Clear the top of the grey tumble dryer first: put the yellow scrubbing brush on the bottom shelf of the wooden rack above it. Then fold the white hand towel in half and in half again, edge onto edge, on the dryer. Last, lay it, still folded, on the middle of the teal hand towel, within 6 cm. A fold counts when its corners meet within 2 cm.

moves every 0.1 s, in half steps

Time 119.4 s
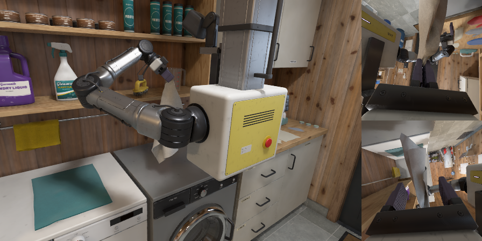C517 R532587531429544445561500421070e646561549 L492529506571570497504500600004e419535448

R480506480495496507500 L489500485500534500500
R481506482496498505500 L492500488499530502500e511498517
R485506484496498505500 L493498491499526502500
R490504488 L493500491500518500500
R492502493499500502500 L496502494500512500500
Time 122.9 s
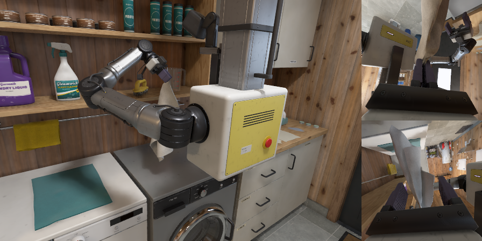C517 R527589525428537441563500423070e641564551 L489528502566571475535500594004e421536453

hold
hold
hold
hold
hold
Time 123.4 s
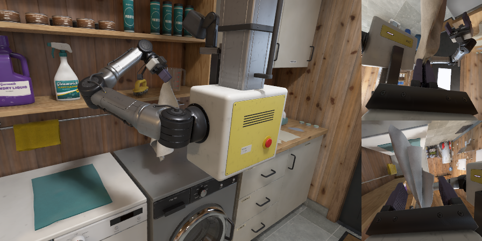C517 R527589525428537441563500423070e641564551 L489528502566571475535500594004e421536453

hold
hold
hold
hold
hold
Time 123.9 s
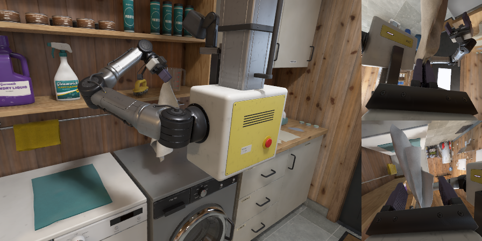C517 R527589525428537441563500423070e641564551 L489528502566571475535500594004e421536453

hold
hold
hold
hold
hold
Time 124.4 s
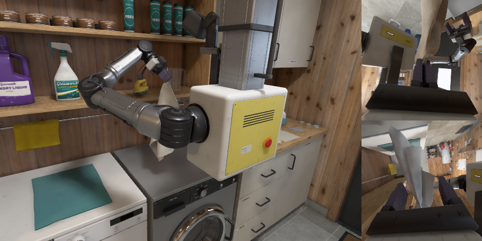C517 R527589525428537441563500423070e641564551 L489528502566571475535500594004e421536453

hold
hold
hold
hold
hold
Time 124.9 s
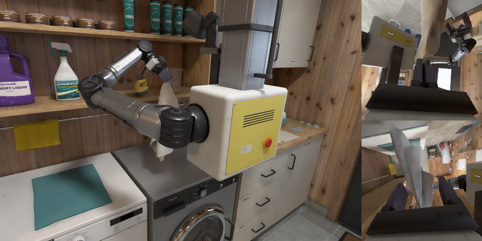C517 R527589525428537441563500423070e641564551 L489528502566571475535500594004e421536453

hold
hold
hold
R490496486499504502500
R482494470499508504497
R473490453496514505500
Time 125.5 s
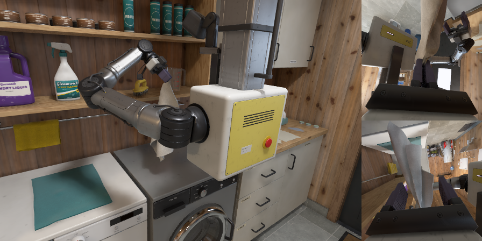C517 R526589523427536442562500421070e640564551 L489528502566571475535500594004e421536453

R469488446495518507500
R472488449495516507500
R475490459496514505500
R477490464499512504497
R481494465499506504500e468482518
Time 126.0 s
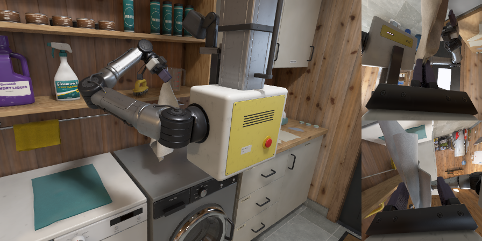C517 R518586509417530453549500413064e632556556 L489529502566571475535500594004e421536453

R484498475499504504500e481540504
R482502480497506501500e487562500
R480500484e481556499
R480500484499504502500e478548500
R475504482499504502497e470550501
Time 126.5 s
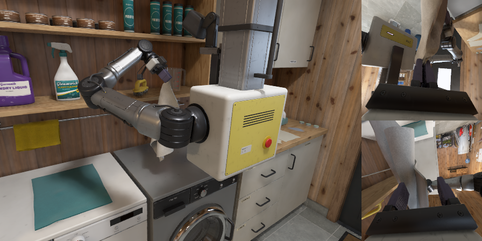C517 R513585503415528456546500411064e627569557 L489529502566571475535500594004e421536453

R465508480e456554503
R462510481500502500500e454546504
R471508487500502500496
R485506494
R494504498
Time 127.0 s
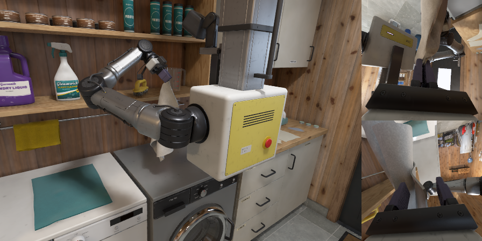C517 R505587498414528457544500410060e617579557 L489528502566571475535500594004e421536453

hold
hold
hold
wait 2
R496500499500500500470
R493502497500500500460
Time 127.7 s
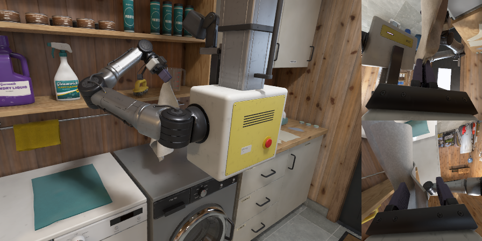C517 R504588498414528457544500410060e616580557 L489529502566571475535500594004e421536453

R494502498500500500460
R498502499500500500460
R500500500500500500460
R500500500500500500460
R500500500500500500465
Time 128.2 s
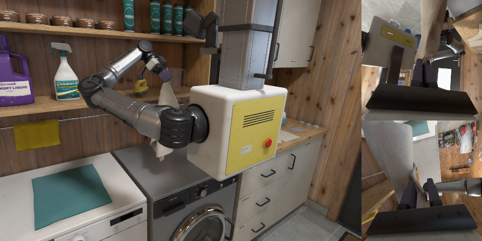C517 R504588498414528457544500410022e615581557 L489528502566571475535500594004e421536453

hold
hold
hold
hold
hold
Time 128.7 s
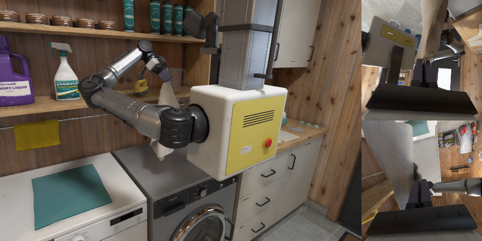C517 R504588498414528457544500410003e615581557 L489528502566571475535500594004e421536453

hold
hold
hold
hold
hold
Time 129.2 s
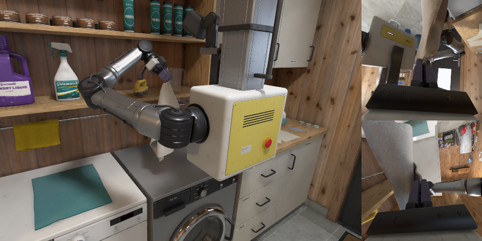C517 R504588498414528457544500410003e615581557 L489528502566571475535500594004e421536453

hold
hold
hold
hold
hold
R505490504504500495500 L497500497501496498500
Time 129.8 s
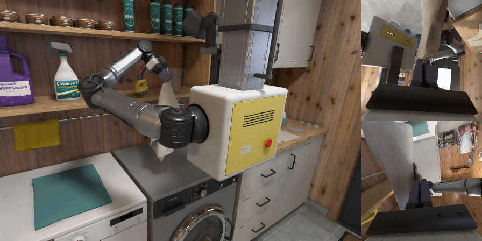C517 R504588498414528457544500410003e615581557 L489529502567570475535500594004e421536453

R512476509509498488500 L495502492501492498500
R520462516514498480500 L492504488500488496500
R524452522517500472500 L490506486500484494500
R528446523519498471500 L487506482500480494500
R528444523520498469500e503396510 L488506481498480493500
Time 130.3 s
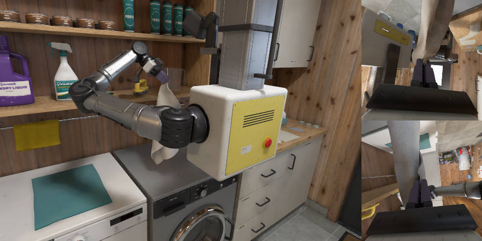C517 R510576503424552462546504411003e616560561 L487530498573567486520499598004e416539445

R528446523520498469500e501406503 L487508482499480491500
R528446523519498471500 L487510482501480492500
R526448523519498471500 L487510482500480494500
R523454524520498469500 L489514483498480493500
R522460521520498469500 L490514486498482493500
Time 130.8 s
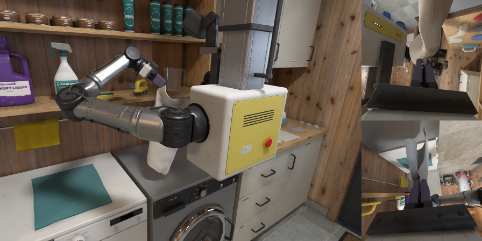C517 R517562510443578474549507413003e615539561 L484533493579562500502498600004e411543433

R518468520519498471500 L490514486500484494500
R516472519519500471500 L490514486500484496500
R517474517520500469500 L490516488500482496500
R517474517520498469500 L492518488500482494500
R516472519519498471500e475450488 L492518486500484494500
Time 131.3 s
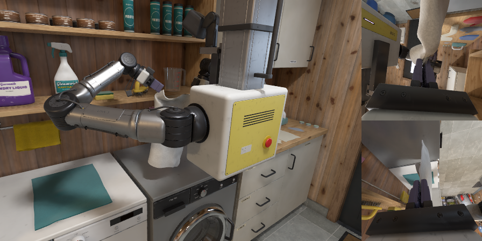C517 R522554515467594490552509415003e608525559 L482538489581557513486498599004e407547421

R518472520519498471500e475450486 L490520486498484493500
R518472520520498469500e473454488 L490520488498484495500
R515474516519498473500 L492516488500486496500
R512478513515498478500 L493514491500488496500
R511484511510500485500 L494510493499490497500
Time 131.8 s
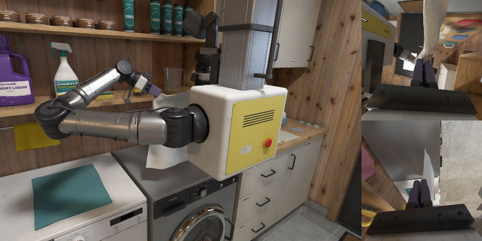C517 R526547519491599506556510418003e602514556 L480542486582553523473500596004e406550411

R507490509509500488500 L495508496500494500500
hold
hold
hold
hold
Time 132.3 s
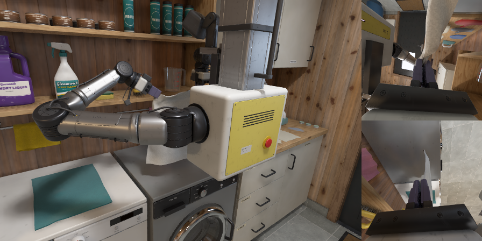C517 R527546520494599508556510418003e600512555 L480543486581552525471499596004e406551409

hold
hold
hold
hold
hold
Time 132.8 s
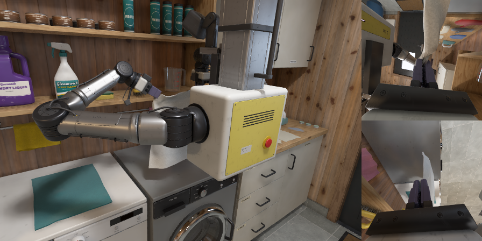C517 R527546520494599508556510418003e600512555 L480543486581552525471499596004e406551409

hold
hold
hold
hold
hold
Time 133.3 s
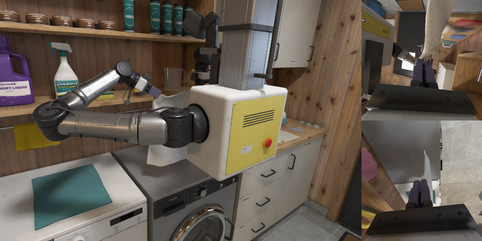C517 R527546520494599508556510418003e600512555 L480543486581552525471499596004e406551409

hold
hold
hold
hold
hold
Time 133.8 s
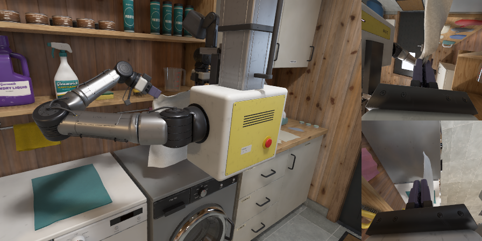C517 R527546520494599508556510418003e600512555 L480543486581552525471499596004e406551409

hold
hold
hold
hold
hold
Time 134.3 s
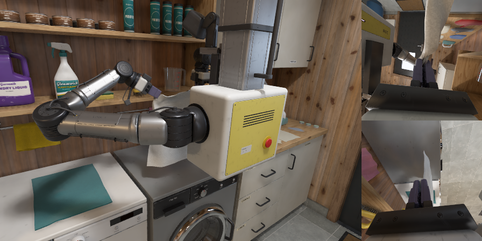C517 R527546520494599508556510418003e600512555 L480543486581552525471499596004e406551409

hold
hold
hold
hold
hold
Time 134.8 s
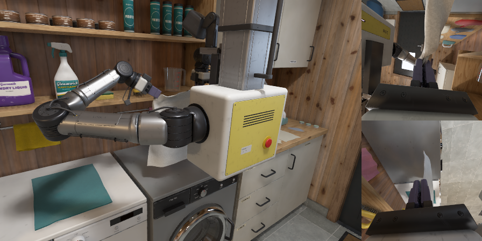C517 R527546520494599508556510418003e600512555 L480543486581552525471499596004e406551409

hold
hold
hold
hold
hold
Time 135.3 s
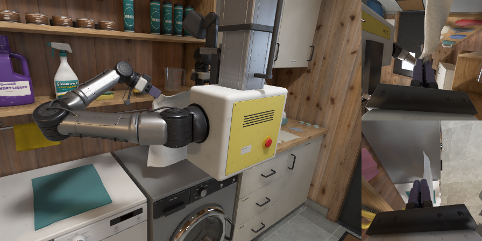C517 R527546520494599508556510418003e600512555 L480543486581552525471499596004e406551409

hold
hold
hold
hold
hold
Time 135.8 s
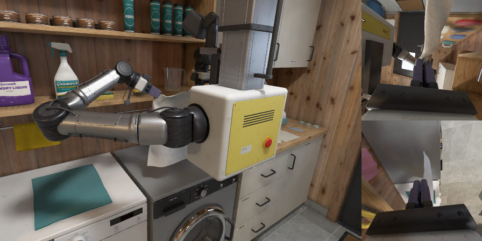C517 R527546520494599508556510418003e600512555 L480543486581552525471499596004e406551409

hold
hold
hold
hold
hold
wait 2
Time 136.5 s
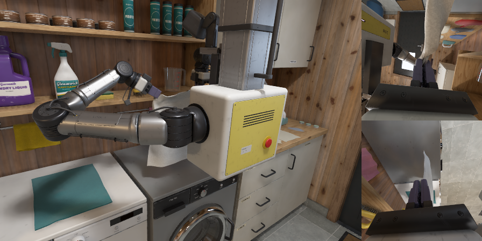C517 R527546520494599508556510418003e600512555 L480543486581552525471499596004e406551409

R499522502 L497516501501500503500
R495546502 L497536503504500506500
R489570507 L495556509509500510500
R482584513504500501500e487536517 L491568518515500512500
R474586529515500510500e488538515 L480574535522500515500
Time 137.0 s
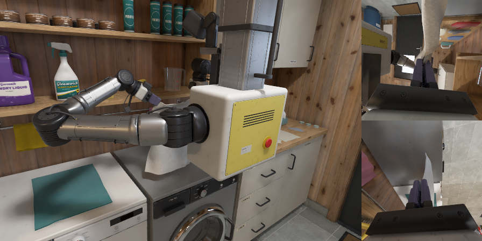C517 R524560522494599509556511418003e598518558 L479554489579555529472491595004e406556407

R466580545525498518500e493534512 L469576548529500519500
R462574554527498519500e493538512 L464572555530500522500e502524505
R464570557527500519500e491540512 L464570557530500522500e503522508
R465566553521500517500 L462566554530502522500
R467564547517500513500 L466564549530506522500
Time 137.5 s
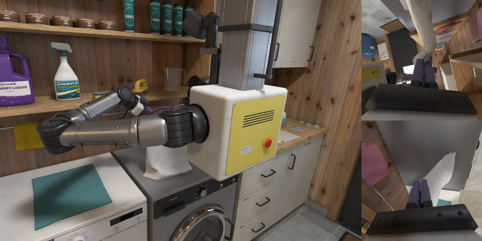C517 R514580535479593530553537423003e595529561 L469574502568559543477461589004e406563409

R470564546517500511500 L467564547529506524500
R469562548515500510500 L467564547528506523500
R466564549512500509500 L466564549525506520500
R466566551510500508500 L465566553521506517500
R465568553508498507500e481540504 L464570555518506515500
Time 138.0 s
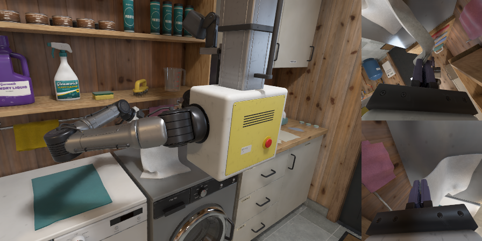C517 R505597548473587541549549428003e590541563 L460591516560560553492438578004e408573413

R464568557 L464572557514506514500
R461566558503500503500 L461570558510508514500
R460564560503500503500 L460568562510510514500
R460560562 L459566564510512514500
R464556555 L464560557510514514500
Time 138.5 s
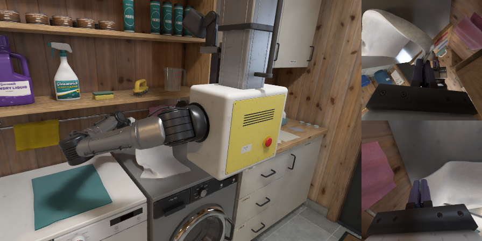C517 R494615564471585543548552430003e584551563 L449610532557561554507430572004e414582425

R488542519496500499500 L486544520511518517500
R515526478491500495500 L513528477514524518500
R536518445488500493500e515498501 L536524445514526518500e488504463
R546518430488500493500e518498503 L546522430514526518500e485502454
R550520425491500495500 L550524425514526514500e490508447
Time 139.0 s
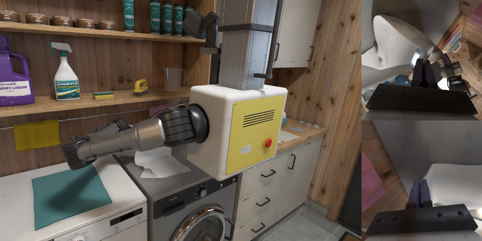C517 R497622560474589537550545427003e584554563 L452619527558564550530426560004e414586421

R551526421495500496500 L551530423511526511500e495512447
R551536423497500497500 L551540423510524508500e498514450
R546542430496500499500 L548546428511520506500
R538544439 L540548440511516506500
R531542452 L531544452509514505500
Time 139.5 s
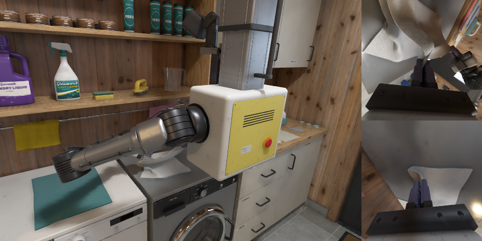C517 R512632538477591534552541425003e588561563 L467630506562564545549424542004e414590408

R522532464 L523536466507510505500
R516524474 L517526477506508502500
R509514488 L507512488
L501504496
R500498500498500499500
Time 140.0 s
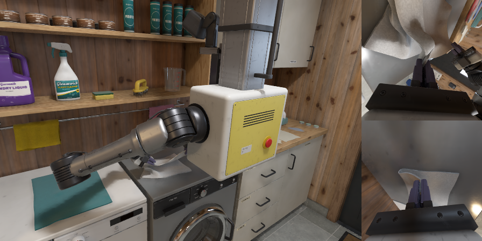C517 R516637533477591534552541425003e588566562 L471636500563564544552423536004e415592404

R500498500
hold
hold
R500484500497500497500 L500482500494498498500
R501466498493500495500 L501462498489494496500
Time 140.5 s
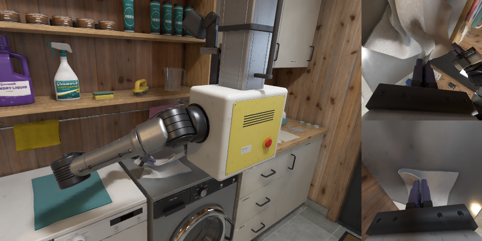C517 R516636532478592533552540424003e588565563 L471635500564564543551423538004e415592404

R503446499489500494500e506452507 L501440498482488491500
R504432495486500491500e506442507 L501426498475484486500
R504422495485500490500 L501418498472484483500e484458509
R504422495483500489500 L501416496472484483500
R505424493485500488500 L503420493472484483500
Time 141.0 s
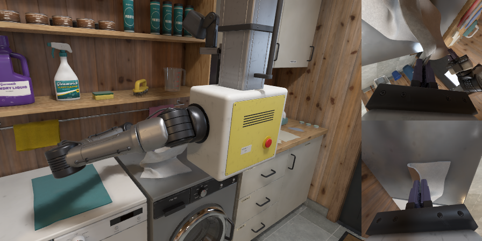C517 R517617531485597521555526420003e591551564 L471615499566565538535429561004e411582406

R508428490485500488500 L505424491470484482500
R509432488485500490500 L506426489470484484500
R508434490486500491500 L506428489470486484500
R509436488486500491500 L507430488470486482500
R509436486486500491500 L508432486470486482500
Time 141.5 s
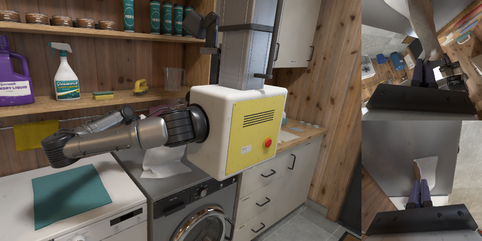C517 R519598528494599508556511418003e593541563 L473594497572563530514445582004e408574408

R511436487486500491500 L508432484471486485500
R511436487486500491500e507462494 L508432484471486485500
R512436485486500491500 L508432484470486484500
R513438483486500491500 L509434482470486484500e494464500
R513442482485500490500 L512438479470488484500
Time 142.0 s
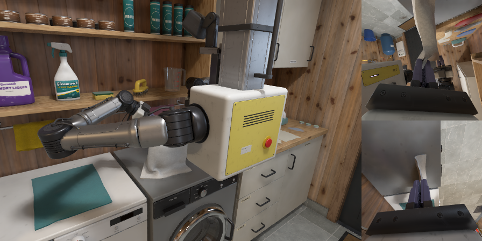C517 R522580524502600496557496418003e595531562 L476576492578558523496469595004e407565409

R515446478485500488500 L513442477468488484500
R517446477485500488500 L515444478468490484500
R517448477483500487500 L516446476468494484500
R518450475483500487500 L517448472468494484500
R519452473483500487500 L518450470468494484500
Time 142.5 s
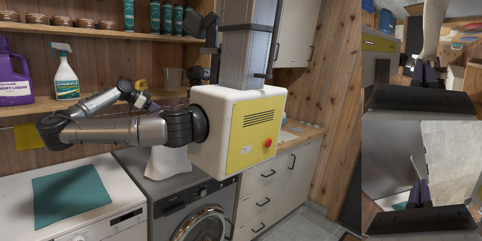C517 R527565518512598482556478420003e595526560 L480560486585550514484500599004e406559409

R520456469483500487500 L518452468468494484500
R523460466483500487500e504482495 L521456467468494484500
R529462457482500487500e507480494 L527460457468498484500
R535464447482500487500 L534464444470504482500
R544472433480500486500 L543472431474510479500
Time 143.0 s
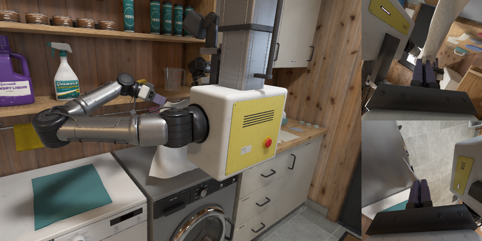C517 R534554507523591467552460425003e596521559 L488548475592538503484530594004e406556406

R552482425478500485500 L550480425477514476500
R548488430480500486500 L546486430482514480500e500506483
R539492442483500487500 L537492441485512484500e499512485
R529496457488500491500 L525496456488510487500e503522497
R519498473491500495500 L517498472492508493500e501526503
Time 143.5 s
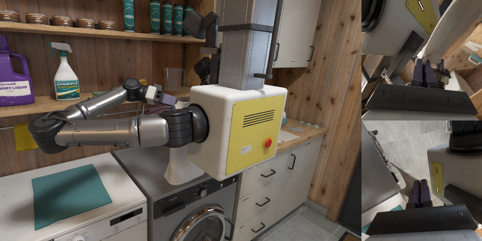C517 R546551490532582453547443432003e598520559 L499545458597521489500546589004e406559402

R511498487 L509498486497504497500e499520502
R503500497
hold
L498502499
hold
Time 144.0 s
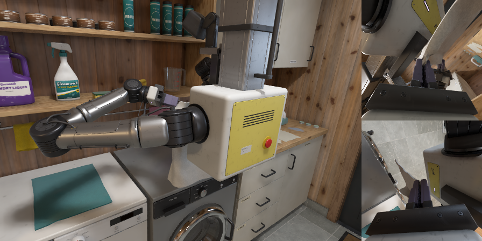C517 R547550489533581451546441434003e598521559 L500544456597520488502548588004e406561402

hold
hold
hold
hold
hold
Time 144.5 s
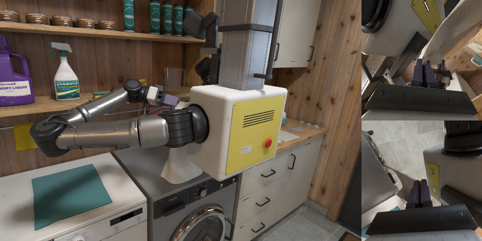C517 R547550489533581451546441434003e598521559 L501544456597520488502548588004e406562402

hold
hold
hold
hold
hold
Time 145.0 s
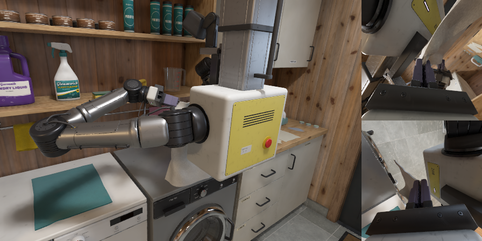C517 R547550489533581451546441434003e598521559 L501544456597520488502548588004e406562402

hold
hold
hold
hold
hold
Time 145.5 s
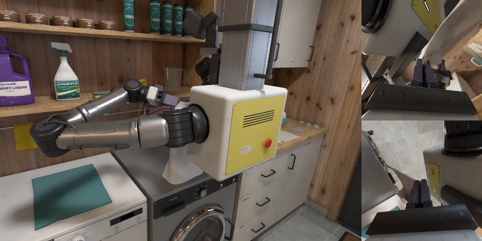C517 R547550489533581451546441434003e598521559 L500544456597520488502548588004e406562402

hold
hold
hold
hold
hold
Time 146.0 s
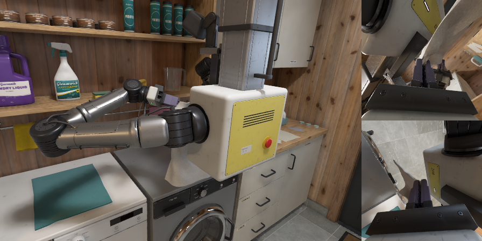C517 R547550488533581451546441434003e598521559 L500544456597520488502548588004e406562402

hold
hold
hold
hold
hold
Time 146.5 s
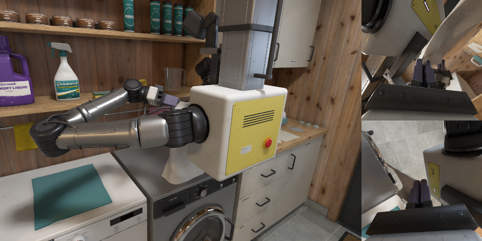C517 R547550489533581451546441434003e598521559 L500544456597520488502548588004e406562402

hold
hold
hold
hold
R500522500499500497500 L497522501
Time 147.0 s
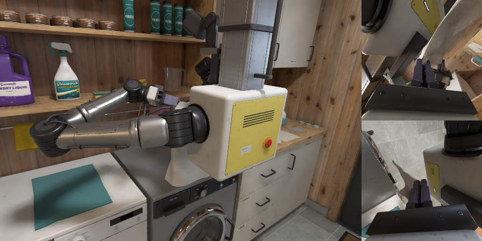C517 R547550488533581451546441434003e598521559 L500544456597520488502548588004e406562402

R499546502497500497500e497522507 L497544501499502497500
R499570502495500496500 L500568500497504497500
R499586504495500496500 L499586502499504497500
R496592509495500496500 L493592508499504497500
R490592515497500497500e492558514 L487592517
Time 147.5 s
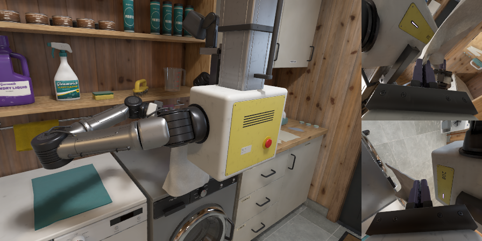C517 R546569489536577448544437436003e596532562 L500563457598516486505549587004e408571399

R481586529502500501500e491544507 L481586529500496504500
R473582543505500504500 L472582541502490511500
R468576552509500505500 L466576549503488514500
R465570558509500505500 L462570554503488514500
R462566561509500505500 L461568558503486514500
